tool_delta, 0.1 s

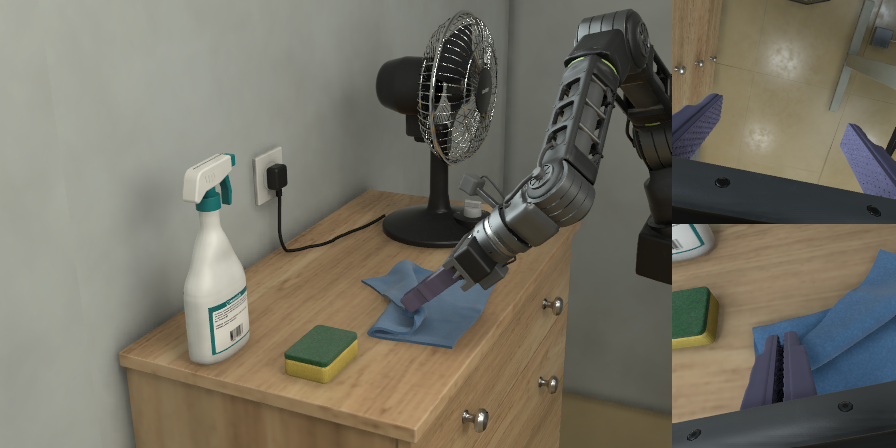R 92 533 1143, -68 67 29, 38 0 92, 4. L 524 443 1017, 0 100 0, 88 0 -47, 110. Camera 584, -1 34 94, 100 3 0

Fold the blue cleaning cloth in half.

R496499497500500500496 L500500500500500500500
